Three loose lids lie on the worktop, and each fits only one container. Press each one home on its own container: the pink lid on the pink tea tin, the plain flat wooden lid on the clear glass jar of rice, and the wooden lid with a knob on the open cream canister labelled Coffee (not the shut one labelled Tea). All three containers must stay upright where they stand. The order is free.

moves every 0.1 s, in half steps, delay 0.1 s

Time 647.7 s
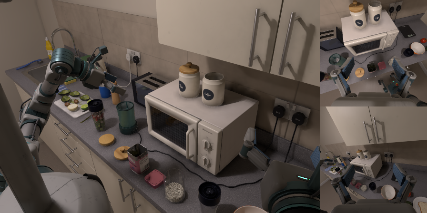C532 R545571329527506596594520473096e561640264 L454606456566565538547505412096e367630452

L436588553495464524500
L433586552496468521500
L433588552497472519500
L433584550498474514500
L432584548497476512500
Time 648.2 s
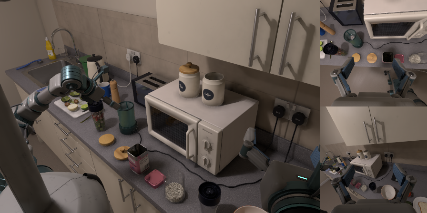C532 R545571329527506596594520473096e561640265 L438630470536577553571514431096e351632446

L432584548498480510500
L434584549498482505500
L434584549496482502500
L437584550495484498500
L441584550495484494500
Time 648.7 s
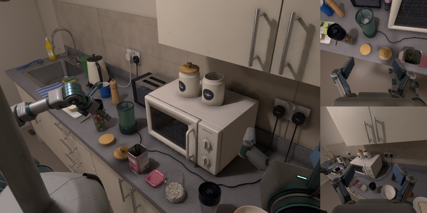C532 R545571329527506596594520473096e561640265 L421654484520581555582517445096e335631435

L446586551495484489500
L452588554490484483500
L464590556488486477500
L483586554493492484500
R499498498 L500578548
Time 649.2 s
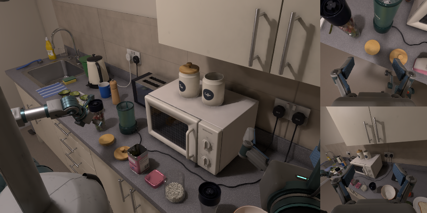C532 R545571329527506596594520473096e561640265 L408678499522583551590503456096e328628428

L513562538
L514544527
L510520513
hold
hold
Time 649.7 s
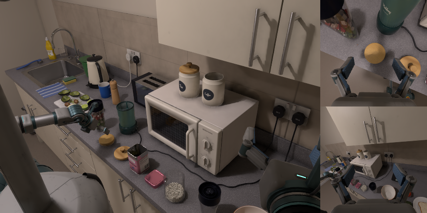C532 R545571330527506596594520473096e561640265 L409694509523583551590500457096e333636432

L501496497
hold
hold
L500494496
hold
hold
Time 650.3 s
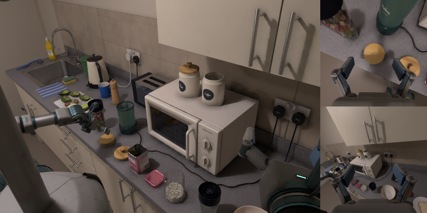C532 R545571330527506596594520473096e561640265 L409694508524583551590500457096e333636432

hold
L504510505
L508528514499498498500
L513544518
L513550520
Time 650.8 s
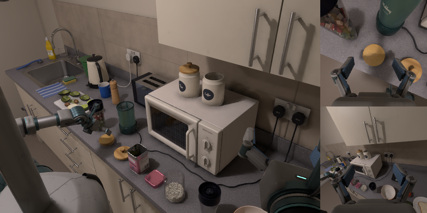C532 R545571329527506596594520473096e562640265 L410698511524583551591499458096e334639433

L510544517
L506534513
L503528507
L504526505
L503524503
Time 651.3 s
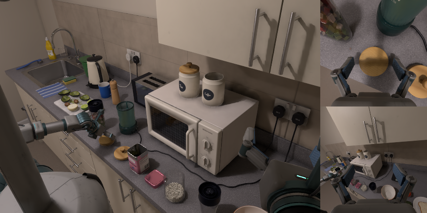C532 R545571329527506596594520473096e561640265 L413709515524583551591499458096e340646436

L501522502
L500512500
hold
hold
L499496498500500500464
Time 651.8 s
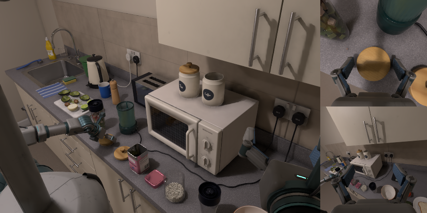C532 R545571330527506596594520473096e561640265 L413713515524583551591499458096e341649436

hold
hold
hold
hold
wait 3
L499480498
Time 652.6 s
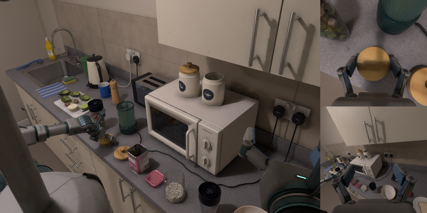C532 R545571329527506596594520473096e562640265 L413713516524583551591499458083e341649436

L499460498
L499438498
L502422495
L504410485
L506408475
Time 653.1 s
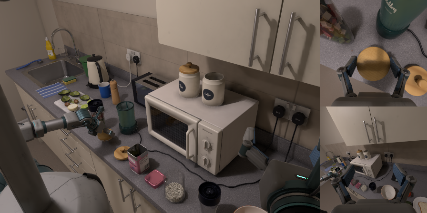C532 R545571330527506596594520473096e561640265 L413702515524583551591499458083e339645436

L509412467
L511420462
L512434464
L508452470
L506474484
